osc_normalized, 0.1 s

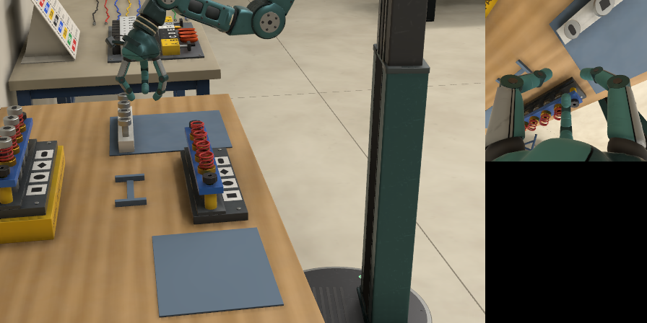R 542 161 1010, 0 1 -100, -83 -55 -1, 52, tips 0 -34 153, 30 17 152, -30 17 153. Base. Camera 270 2016 1627, 1 -92 -40, -100 -1 -1

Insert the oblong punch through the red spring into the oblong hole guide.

[0.119, -0.081, -0.032, 0.019, -0.042, -0.096, 0.29, 0.000, 0.000, 0.000, 0.000, 0.000, 0.000, 0.000, 0.000, 0.000, 0.000, 0.000, 0.000]
